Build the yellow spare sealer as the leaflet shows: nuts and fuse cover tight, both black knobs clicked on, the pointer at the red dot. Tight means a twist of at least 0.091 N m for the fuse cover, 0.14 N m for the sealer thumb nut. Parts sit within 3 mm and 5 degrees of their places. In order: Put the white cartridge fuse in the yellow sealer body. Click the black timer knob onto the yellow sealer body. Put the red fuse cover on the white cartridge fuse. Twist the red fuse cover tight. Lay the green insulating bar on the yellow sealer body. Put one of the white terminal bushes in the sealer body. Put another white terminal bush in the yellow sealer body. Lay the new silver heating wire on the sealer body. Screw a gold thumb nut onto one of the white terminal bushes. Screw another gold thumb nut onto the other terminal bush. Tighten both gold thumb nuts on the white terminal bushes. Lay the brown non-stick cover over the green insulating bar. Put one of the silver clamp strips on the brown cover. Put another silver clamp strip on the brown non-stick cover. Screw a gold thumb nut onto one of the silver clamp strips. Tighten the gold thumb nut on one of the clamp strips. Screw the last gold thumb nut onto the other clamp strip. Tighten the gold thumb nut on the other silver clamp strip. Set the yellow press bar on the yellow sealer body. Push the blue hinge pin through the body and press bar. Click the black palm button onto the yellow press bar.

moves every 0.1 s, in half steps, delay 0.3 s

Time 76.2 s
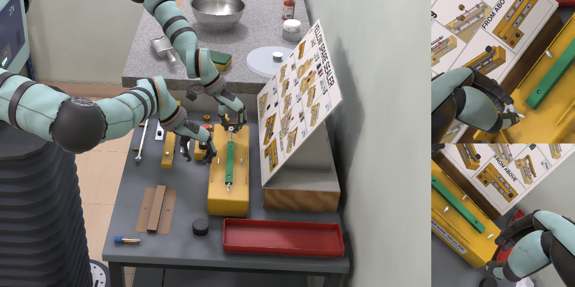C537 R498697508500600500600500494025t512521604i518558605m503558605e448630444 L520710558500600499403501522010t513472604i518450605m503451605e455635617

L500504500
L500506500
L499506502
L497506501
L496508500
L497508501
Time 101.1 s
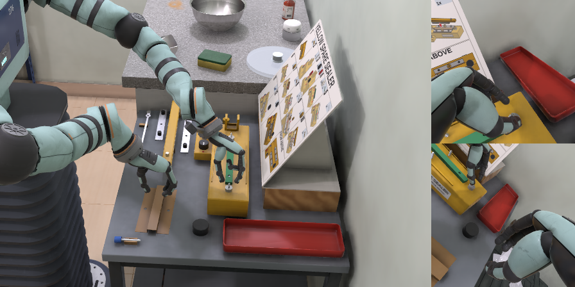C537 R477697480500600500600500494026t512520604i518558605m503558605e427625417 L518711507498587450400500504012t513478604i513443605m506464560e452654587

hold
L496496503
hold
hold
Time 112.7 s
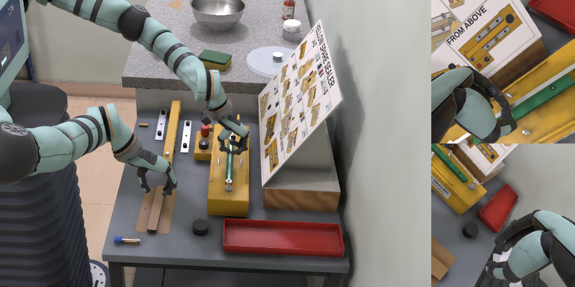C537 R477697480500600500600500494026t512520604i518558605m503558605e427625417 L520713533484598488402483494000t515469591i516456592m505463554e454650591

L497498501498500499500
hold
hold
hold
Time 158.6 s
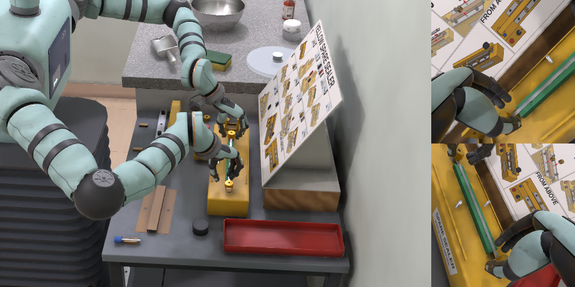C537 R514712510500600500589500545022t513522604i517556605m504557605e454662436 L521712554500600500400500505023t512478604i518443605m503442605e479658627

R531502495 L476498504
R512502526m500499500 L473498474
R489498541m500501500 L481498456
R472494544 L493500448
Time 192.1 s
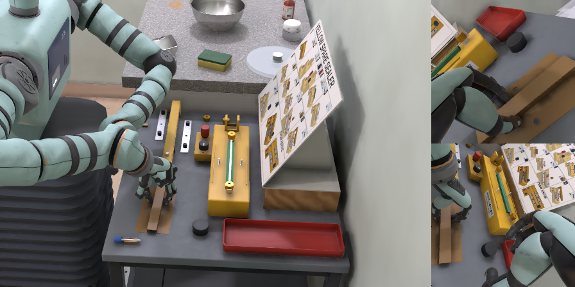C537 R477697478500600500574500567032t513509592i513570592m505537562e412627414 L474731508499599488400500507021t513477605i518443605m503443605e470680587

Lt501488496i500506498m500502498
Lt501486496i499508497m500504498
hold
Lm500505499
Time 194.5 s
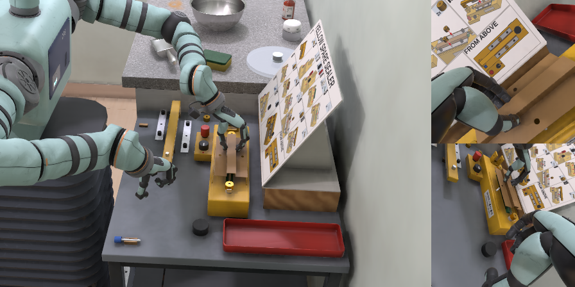C537 R477697478500600500574500567032t513509592i513570592m505537562e412627414 L520710537499599488400500504018t513475604i518445605m503444605e479665616

L496502503498502499500
L494506504496504500500
L494506504
L496506503
L499508502
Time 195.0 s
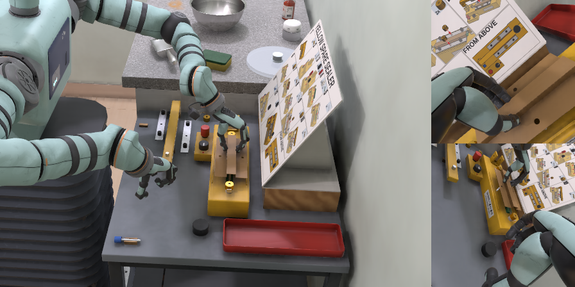C537 R477697478500600500574500567032t513509592i513570592m505537562e412627414 L520711537500599487400500505018t513475604i518445605m503444605e479665617

L499508502
L497506501e500498500
L497506501
L497506501
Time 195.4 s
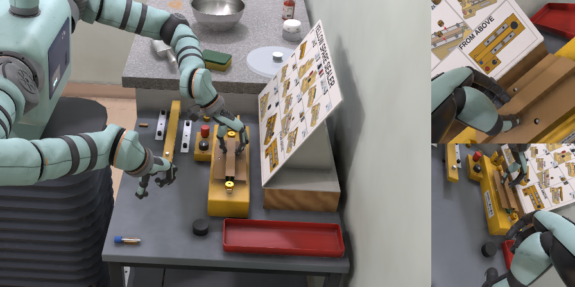C537 R477697478500600500574500567032t513509592i513570592m505537562e412627414 L520713537499599486400500506018t513475604i518445605m503444605e478667617

L496508503
L498508504
L499506502
Lt500490497m501505498
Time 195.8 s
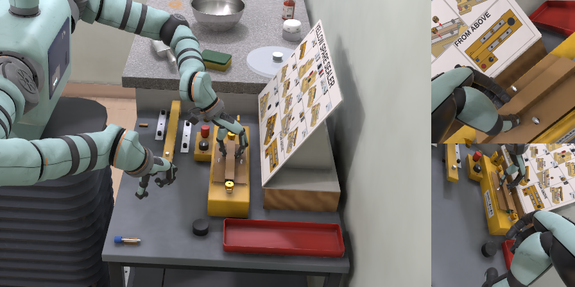C537 R477697478500600500574500567032t513509592i513570592m505537562e412627414 L520715537499599486400500506018t513475604i518445605m503444605e478667617

Lt500489497
hold
hold
Rt500504499i500495499 Lt500493498i500504499m500503499
Rt501510499i501489499 Lt500499500i500501500m500501500
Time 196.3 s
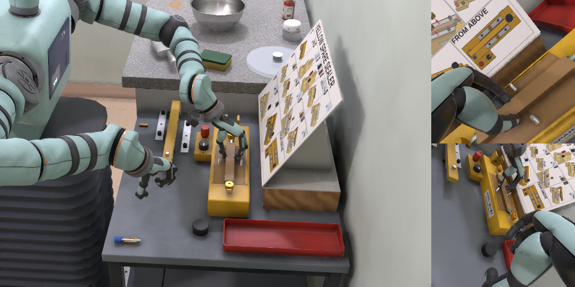C537 R477697478500600500574500567032t513509592i513570592m505537562e412627414 L520717537499599486400500506017t513475604i518445605m504445605e478668617

Rt501511499i501489500 Lt500501500i500499500m500499500
Rt501511499i501490500 Lt500501500i500498500m500498500
Rt500501499i500499499 Lt500501500i500498500m500498500
Rt499495500i500499500 Lt500502500i500497500m500497500
Rt500499500i500498500 L498498504t500503500m500496500
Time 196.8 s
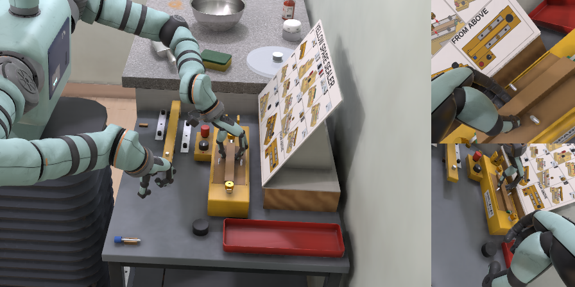C537 R477697478500600500574500567018t514518591i514560592m505537562e412627414 L520716537499599486400500506021t512477605i518444605m504444605e478668617

Rt500502500 Li500499500m500496500
hold
Rt500504500
Rt500503499i500496499 L497498501m500498500
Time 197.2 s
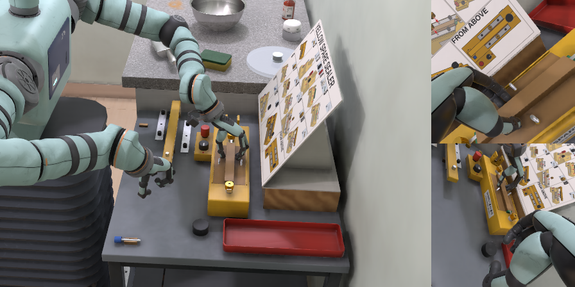C537 R477697478500600500574500567017t514518591i514557591m505537562e412627414 L520717537499599486400500506026t512479605i518441605m504441605e478668617

Rt500501500i500499500
Rt500501500i500498500
Ri500501501
Ri500501500
Lm500500501
R498498508
R501502522500496500500
R503508541500490500500 Lm500500501
R506516558500484500500
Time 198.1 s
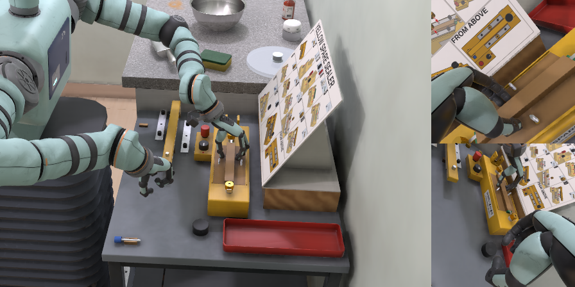C537 R477697478500600500574500567011t514523590i515555592m505536562e412627414 L520717537499599486400500506028t512481605i518441605m504439605e478668617

R508522577500480500500 L498492504500502500500
R510528595500476500500 L497480507m500501500
R511532607500474500500 L492470521500508500500t500501500
R512534612501472498500 L482468547503520499500
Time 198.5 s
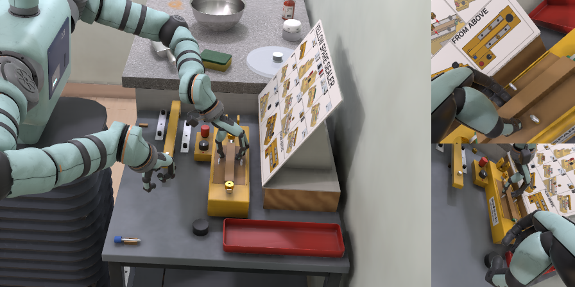C537 R478700486500600500569500572011t514523590i515555591m505536562e419636414 L520717537499599486400500506028t512481605i518441605m504439606e478668617

R512534614499472497500 L472468573505532498500
R510532615499472497500 L465466592506542496500i500499500
R509532613501472498500 L462464604506546496500
R512534612500472500500 L460464609507548499500
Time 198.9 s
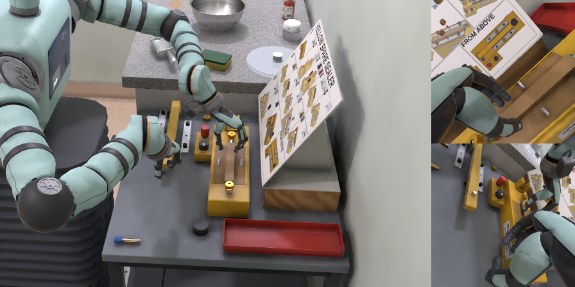C537 R482707508499600500554500584011t514523590i515555591m505536562e439656423 L518712542499599488401501513028t512481605i518441605m504440606e477665624

R512534610500472500500 L461464606509546500500
R511534609501472498500 L466468597508544497500
R511534603503474499500 L470472583505538498500
R511530594503476499500 L474476569504530500500
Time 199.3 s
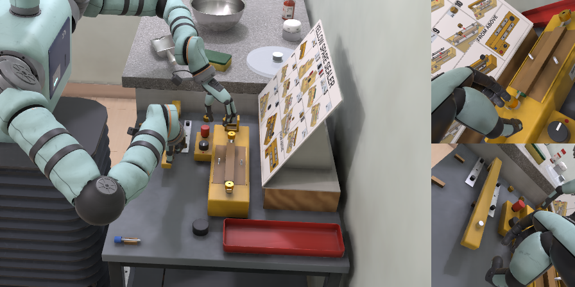C537 R485716533500600499534501594011t514523590i515555591m505536562e456669442 L511705564499600493411502545029t512481605i518440605m504440606e468657649

R510526582503478499500 L478480552504524500500
R509522566501482498500 L485486533504516500500
R506518547501488498500 L491492518502510501500
R504516524 L495494506
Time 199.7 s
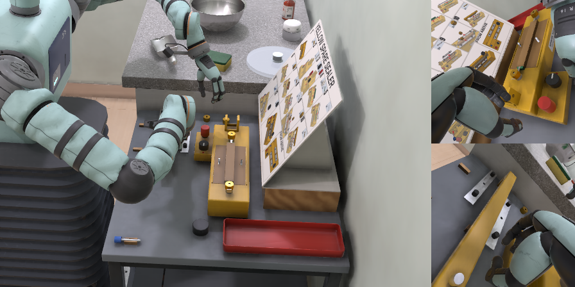C537 R488723556499600499514501599011t514523590i515555591m505536562e466675463 L504699583500600498427501568029t512481605i518440605m504440606e455646665

R503514508503498499500
hold
hold
hold
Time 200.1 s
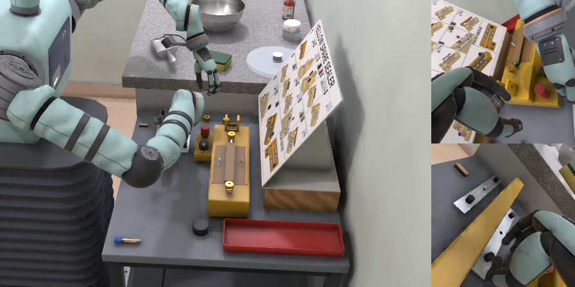C537 R489728568500600499504501600011t514523590i515555591m505536562e469678475 L502697588500600499433501574029t512481605i518440605m504440606e451643669

hold
hold
hold
R498496495 L499498497
hold
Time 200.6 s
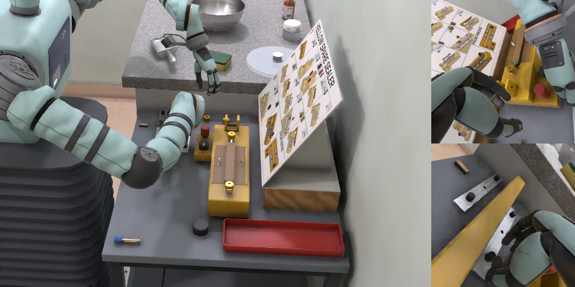C537 R490729568500600500504500600011t514523590i515555591m505536562e468679476 L502697588500600499433500574029t512481605i518440605m504440606e451643669

hold
R498498499
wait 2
R498502499
R499508497
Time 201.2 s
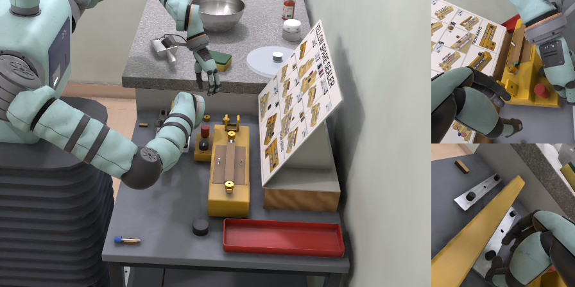C537 R490730568500600500504500600011t514523590i515555591m505536562e468678475 L503697588500600499433500574029t512481605i518440605m504440606e451643669

R497514496 L497498496
R497518496
R499514497
R499508497
L498496499
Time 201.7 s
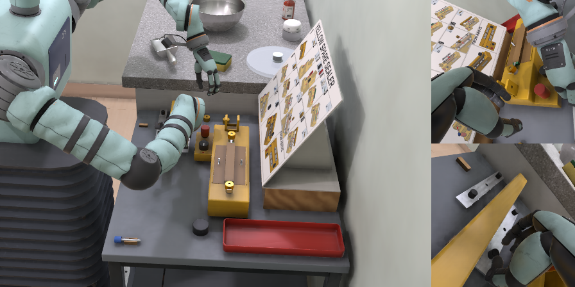C537 R490732568500600500504500600011t514523590i515555591m505536562e468680476 L503698588500600499433500574029t512481605i518440605m504440606e451643669

R498500499
R498498499
hold
Rt501502500i500498500
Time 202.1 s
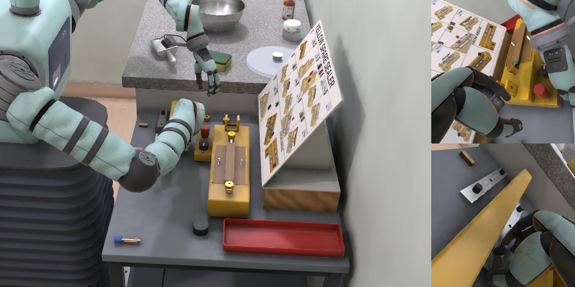C537 R490734567500600500504500600011t514523590i515555591m505536562e467681476 L502698588500600499433500574029t512481605i518440605m504440606e451643669

Rt501505500i501495500
hold
Ri500495500
Rt500502500i500495500
Ri500495500
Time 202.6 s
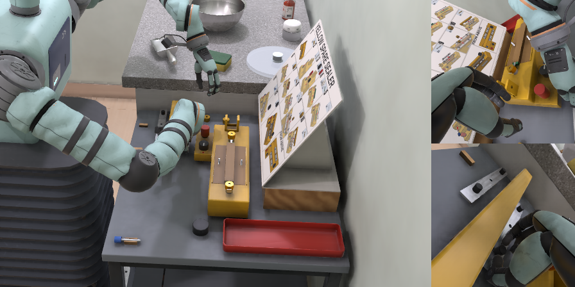C537 R490735567500600500504500600008t514524590i515554592m505536562e467681476 L503698588500600499433500574029t512481605i518440605m504440606e451643669

Rt500498499i500499499
Rt500501498i501498498m500500499
Rt500505497i501496497m500500497
Ri501495497
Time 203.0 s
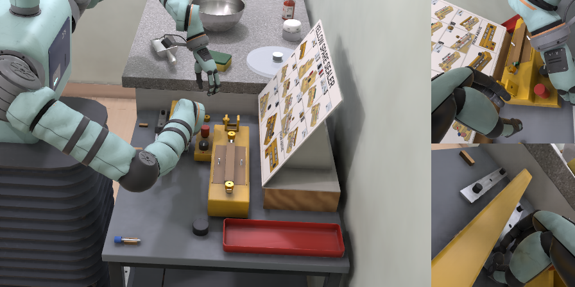C537 R490735567500600500504500600003t515527591i515549592m505536562e467681476 L503698588500600499433500574029t512481605i518440605m504440606e451643669

Rt501506498i501494498m500500497
Rm500500497
Rt501506498
R498486499t501507498i501494497m500500497
R498474499i501493497
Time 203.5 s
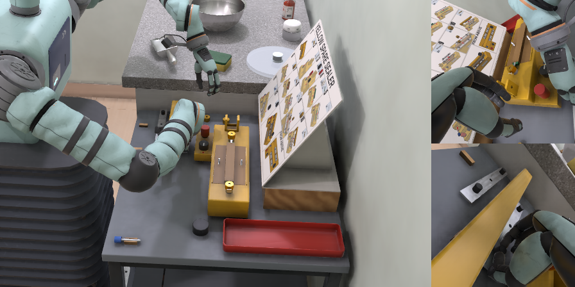C537 R490735567500600500504500600002t515528589i516548591m505537559e467681476 L503698588500600499433500574029t512481605i518440605m504440606e451643669

R497460496
R497448496m500500498
R499432497
R499418493
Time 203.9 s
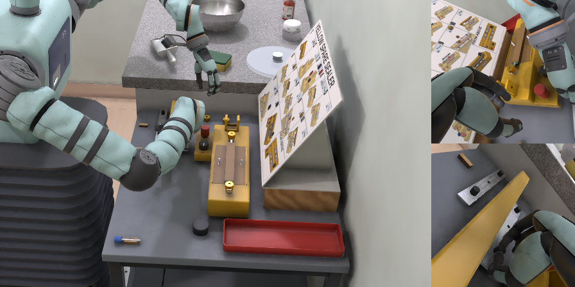C537 R490732568500600500504500600002t515528590i516548592m505537556e467680476 L503698588500600499433500574029t512481605i518440605m504440606e451643669

R507418470m500501499
R517430441502500501500
R529454419504500500500
R540480406506500501500
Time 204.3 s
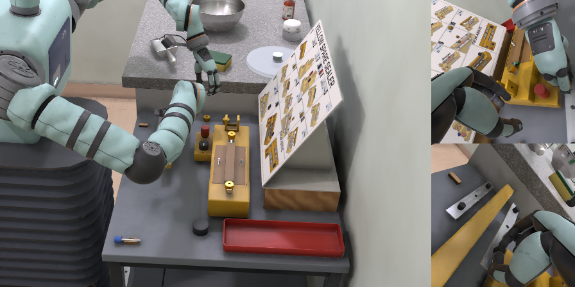C537 R490718567500600500504500600002t515528590i516547592m505537554e471672473 L503698588500600499433500574029t512481605i518440605m504440606e451643669

R550496404
R556500409504502502500
R563498417504502500500
R568498421
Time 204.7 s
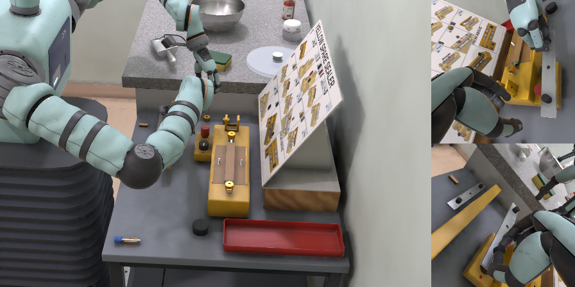C537 R496708551501600503504497600002t515528590i516547592m505538553e469666459 L502698588500600499433500574029t512481605i518440605m504440606e451643669

R568498430502500501500
R565496438503500499500
R557496445
R548498454501502498500
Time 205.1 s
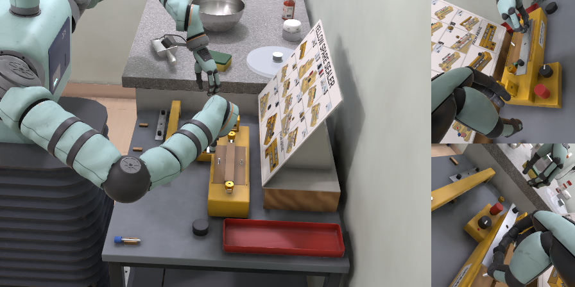C537 R510708532500600506505494600002t515528590i516547592m505538553e465665451 L503698588500600499433500574029t512481605i518440605m504440606e451643669

R536508466
R522518477500500500500
R510518487
R502514496
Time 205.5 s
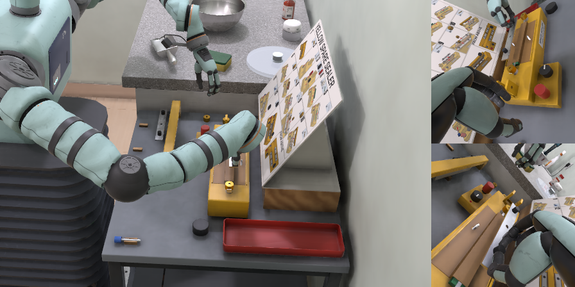C537 R523709520500600507505493600002t515528590i516547592m505538553e465665451 L503698588500600499433500574029t512481605i518440605m504440606e451643669

R498508499
hold
hold
hold
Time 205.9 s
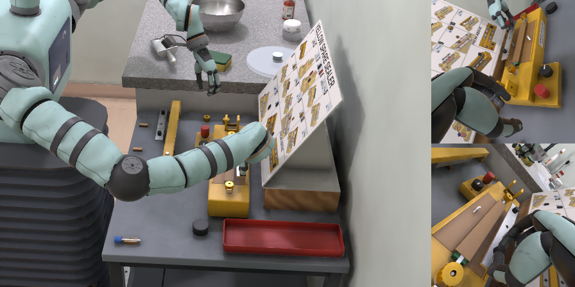C537 R527713517500600508505492600002t515528590i516547592m505538553e466667454 L503698588500600499433500574029t512481605i518440605m504440606e451643669

hold
R497496501
hold
R496496500
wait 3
